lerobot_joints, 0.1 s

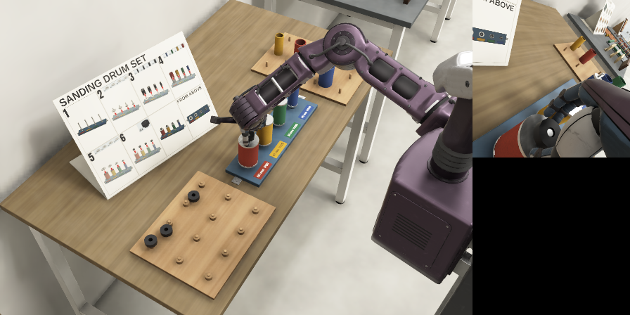R joints 107 5 -134 82 85 -76 135, 562 -69 118, 0 0 -100, 52 -86 0, 38, tips 12 14 104, 19 65 106, 5 65 105, -8 34 54, -18 33 48. Torso joints 731. Base. Camera -70 662 1107, 45 -49 -74, -74 -67 0
{"j1.pos": 107.1, "j2.pos": 5.0, "j3.pos": -134.3, "j4.pos": 82.5, "j5.pos": 85.3, "j6.pos": -75.9, "j7.pos": 134.6, "grip.pos": 48, "thumb_x.pos": 12.5, "thumb_y.pos": 13.9, "thumb_z.pos": 104.3, "index_x.pos": 19.4, "index_y.pos": 65.1, "index_z.pos": 105.7, "middle_x.pos": 4.8, "middle_y.pos": 64.6, "middle_z.pos": 105.1, "ring_x.pos": -8.4, "ring_y.pos": 33.5, "ring_z.pos": 53.8, "little_x.pos": -17.8, "little_y.pos": 33.1, "little_z.pos": 48.4, "t1.pos": 730.9, "forward.pos": 0.0, "left.pos": 0.0, "turn_left.pos": 0.0}

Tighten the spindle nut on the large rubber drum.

{"j1.pos": 108.1, "j2.pos": 13.5, "j3.pos": -132.3, "j4.pos": 94.8, "j5.pos": 68.3, "j6.pos": -66.8, "j7.pos": 122.2, "grip.pos": 48, "thumb_x.pos": 12.4, "thumb_y.pos": 14.2, "thumb_z.pos": 104.3, "index_x.pos": 19.8, "index_y.pos": 65.5, "index_z.pos": 105.7, "middle_x.pos": 4.7, "middle_y.pos": 65.2, "middle_z.pos": 105.1, "ring_x.pos": -8.5, "ring_y.pos": 33.6, "ring_z.pos": 54.8, "little_x.pos": -17.9, "little_y.pos": 32.3, "little_z.pos": 49.8, "t1.pos": 731.3, "forward.pos": 0.1, "left.pos": 0.0, "turn_left.pos": 0.0}
